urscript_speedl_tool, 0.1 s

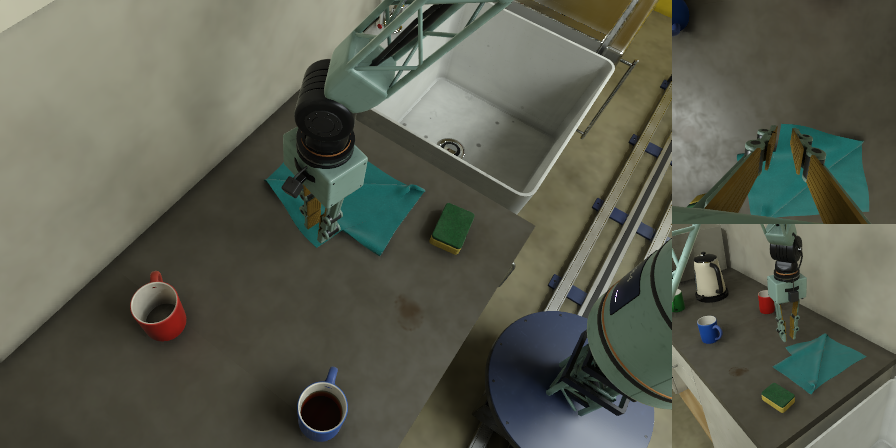R 26 897 531, 0 100 0, -64 0 77, 28. Base. Camera 971, 6 86 51, 100 -6 0

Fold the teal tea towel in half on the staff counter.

speedl(in_tool([0.000, 0.000, 0.000, 0.00, 0.00, 0.00]), a=5)
rq_move(214)
set_base([0.000, 0.000, 0.00])
